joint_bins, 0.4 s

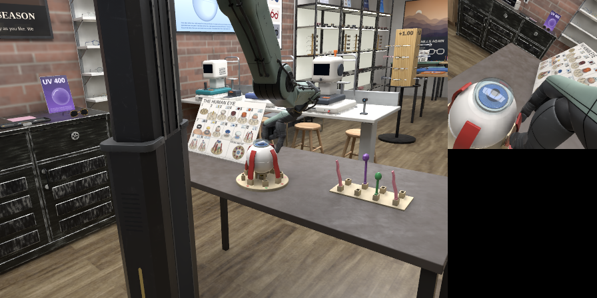R joints -71 32 52 39 -84 -80, 136 571 925, -8 -11 -99, -85 52 2, 12, tips 20 32 149, 22 74 150, 8 54 76, -13 51 68. Torso joints 833. Base. Camera 225 -720 1314, -21 93 -29, 98 21 -4

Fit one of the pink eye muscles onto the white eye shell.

129 130 154 127 108 147 42 127 127 128 127 132 128 128 127 136 128 127 136 128 128 128 128
